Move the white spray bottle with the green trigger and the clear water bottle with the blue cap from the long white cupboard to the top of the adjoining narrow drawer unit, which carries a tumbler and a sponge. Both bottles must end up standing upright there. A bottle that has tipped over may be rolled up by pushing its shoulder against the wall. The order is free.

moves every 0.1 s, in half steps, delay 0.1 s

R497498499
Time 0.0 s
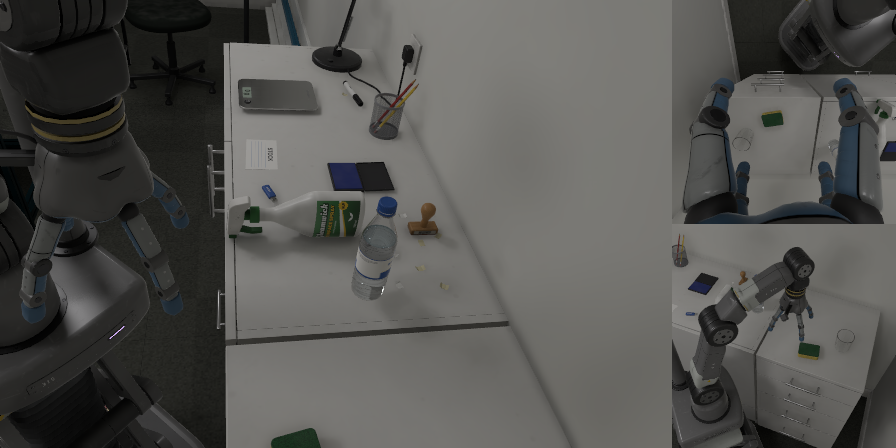C541 R461582329500600501558499581126t500427623i572500623m500572623r428500623e412559360

R501504511
R507512530501500497500
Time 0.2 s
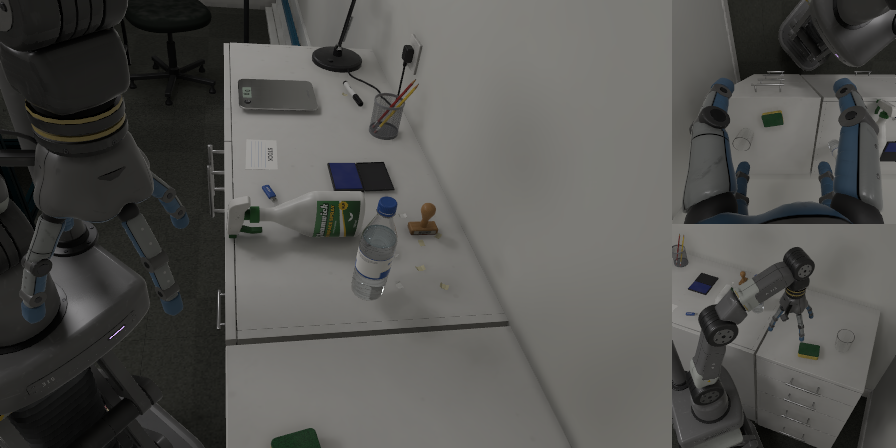C541 R461582329500600501558499581126t500427623i572500623m500572623r428500623e412559360

R517522552500500496500
R524532571500500496500
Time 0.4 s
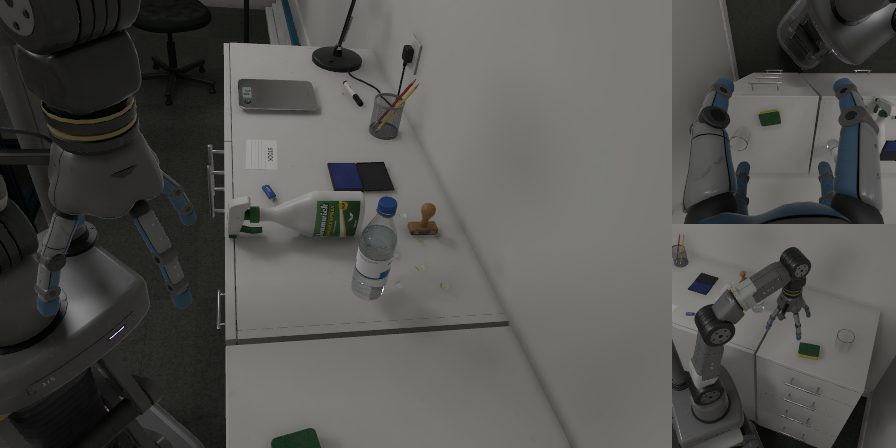C541 R463584333501600501558499581126t500427623i572500623m500572623r428500623e410559362

R527538582500500496500
R529540588502500495500
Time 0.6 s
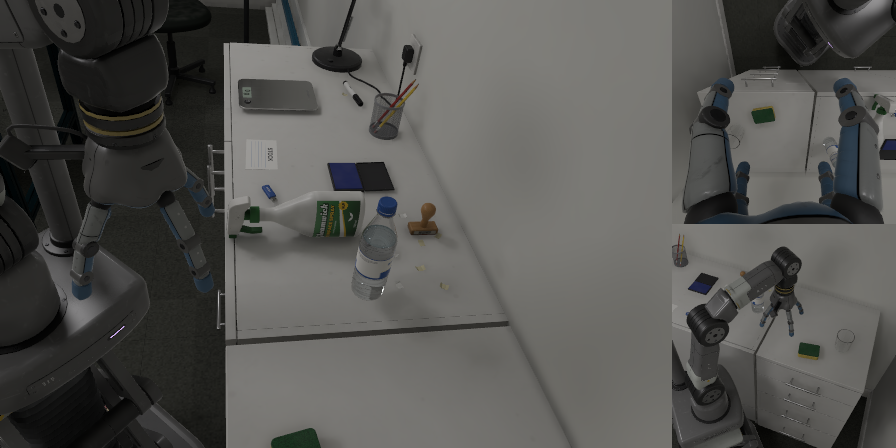C541 R466589342502600501558498581126t500427623i572500623m500572623r428500623e408558365

R532540589501500493500
R533542591501500493500
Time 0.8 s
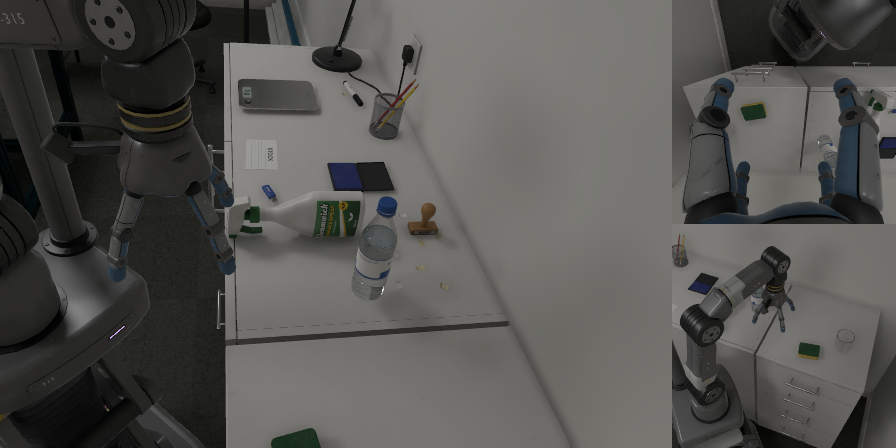C541 R469593351504600501558497581126t500427623i572500623m500572623r428500623e405557368

R531542591504500494500
R531542591504500494500
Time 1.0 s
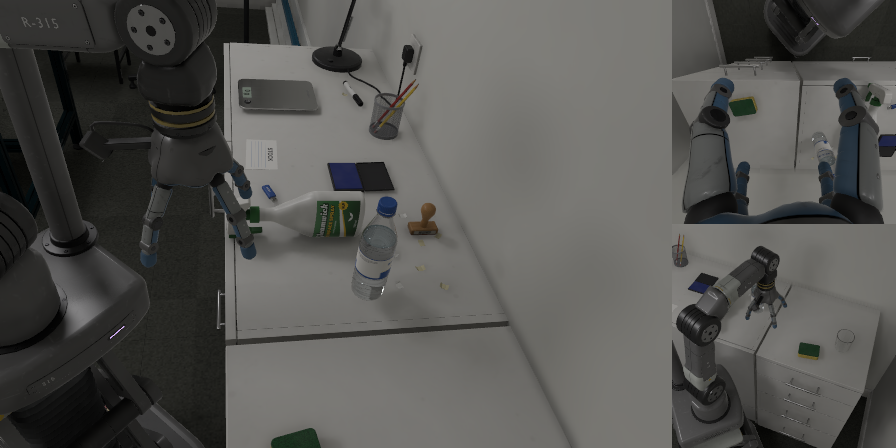C541 R473598362506600501558496581126t500427623i572500623m500572623r428500623e404557369

R533542591501500493500
R533542591501500493500
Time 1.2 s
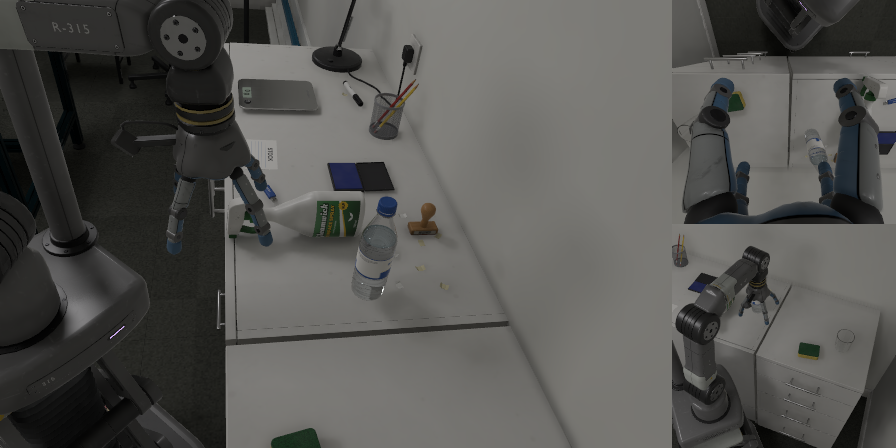C541 R477603372508600501558494581126t500427623i572500623m500572623r428500623e405557370

R533542591504500494500
R532542589504500494500
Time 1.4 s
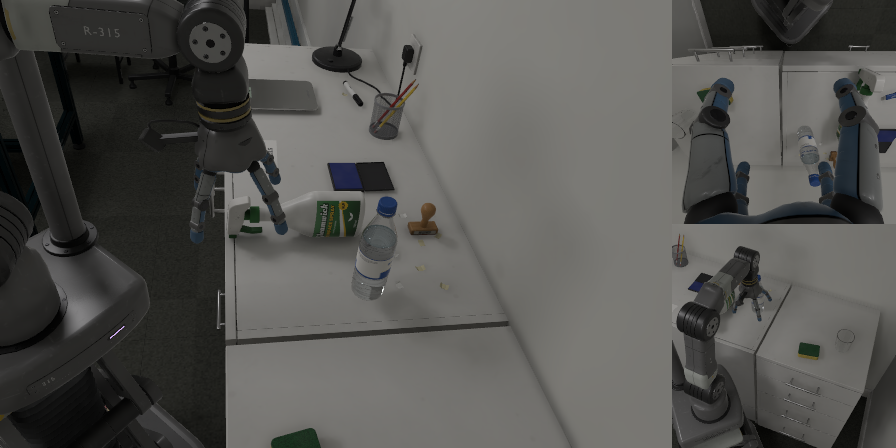C541 R481608382510599501558493581126t500427623i572500623m500572623r428500623e407557372

R532544589504500494500
R531544591502500495500
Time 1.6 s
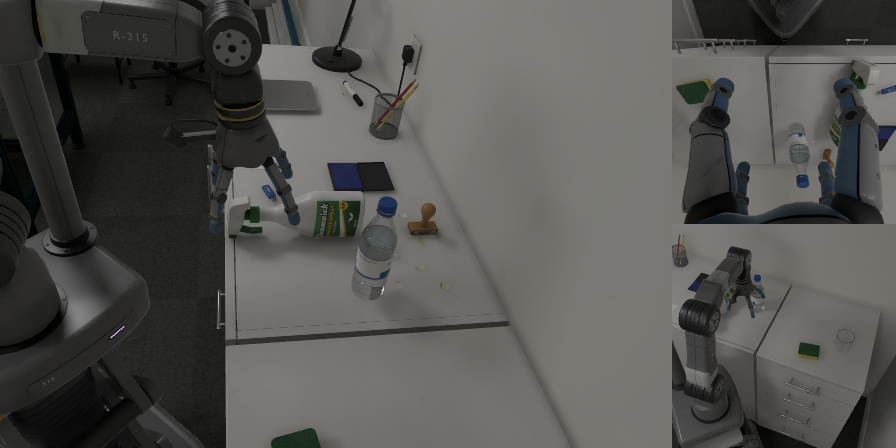C541 R484613392512599502558491581126t500427623i572500623m500572623r428500623e410558374

R532542589501500493500
R532542589503500492500
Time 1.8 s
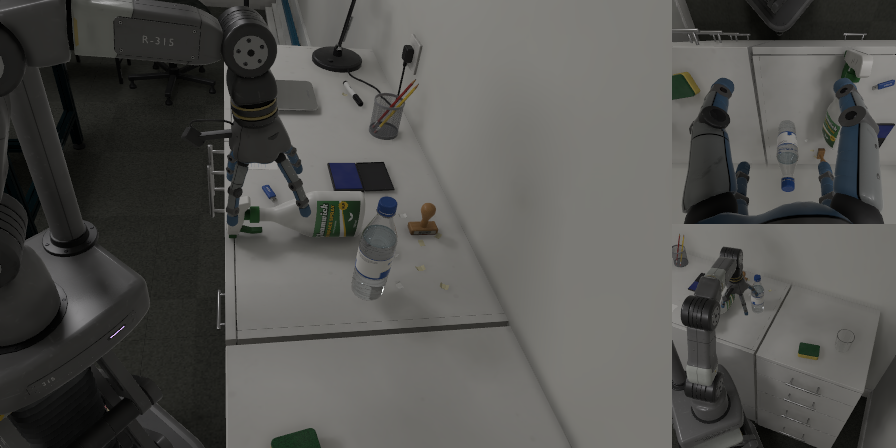C541 R488618402514599502558491581126t500427623i572500623m500572623r428500623e415560377

R533542591504500494500
R533542591502500495500
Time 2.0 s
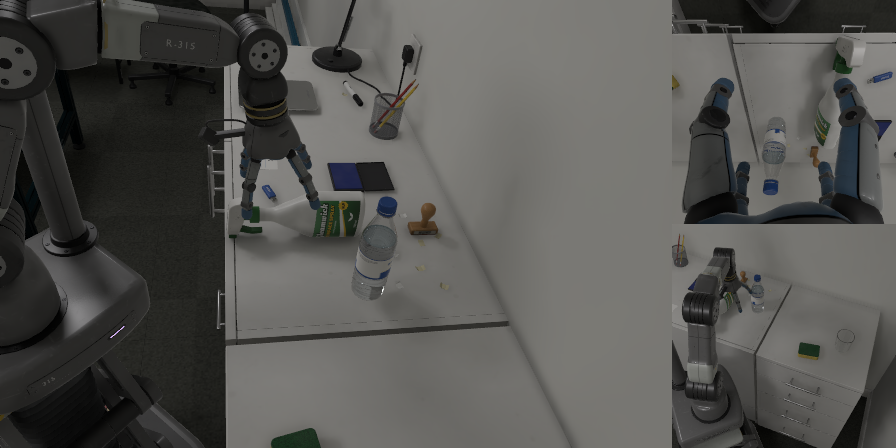C541 R491623412516599502558489581126t500427623i572500623m500572623r428500623e419561381

R533544591502500495500
R532544589503500492500
